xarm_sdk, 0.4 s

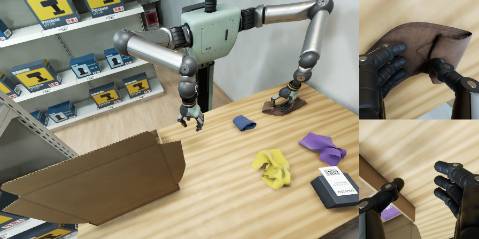R 502 -331 185, 0 0 -100, 50 87 0, 45, tips 0 -32 145, 23 31 147, 0 31 147, -23 30 147. L 486 258 37, -11 -14 -98, -63 -76 17, 35, tips 0 27 145, 23 -26 147, 0 -26 147, -23 -26 147. Base. Camera 983 -494 805, -65 15 -74, 35 93 -12
right.set_servo_cartesian([502.2, -331.2, 185.3, 180.0, -0.2, 150.2])
right.set_gripper_position(303)
right.move_thumb(0.0, -32.0, 145.1)
right.move_index(23.0, 30.5, 146.7)
right.move_middle(0.0, 30.7, 146.8)
right.move_ring(-23.0, 30.3, 146.6)
left.set_servo_cartesian([486.1, 258.0, 36.5, 169.9, -0.2, -39.8])
left.set_gripper_position(238)
left.move_thumb(0.0, 27.2, 145.2)
left.move_index(23.0, -26.0, 146.7)
left.move_middle(0.0, -25.9, 146.9)
left.move_ring(-23.0, -26.1, 146.7)
base.move(0.0, 0.0, 0.0)

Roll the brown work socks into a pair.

right.set_servo_cartesian([502.3, -330.7, 185.1, 180.0, -0.2, 150.2])
right.set_gripper_position(302)
right.move_thumb(0.0, -31.4, 145.1)
right.move_index(23.0, 29.8, 146.7)
right.move_middle(0.0, 30.8, 146.7)
right.move_ring(-23.0, 29.6, 146.5)
left.set_servo_cartesian([484.1, 255.2, 51.0, 179.1, 0.0, -39.9])
left.set_gripper_position(312)
left.move_thumb(0.0, 32.4, 145.2)
left.move_index(23.0, -30.3, 146.7)
left.move_middle(0.0, -30.2, 146.9)
left.move_ring(-23.0, -30.3, 146.7)
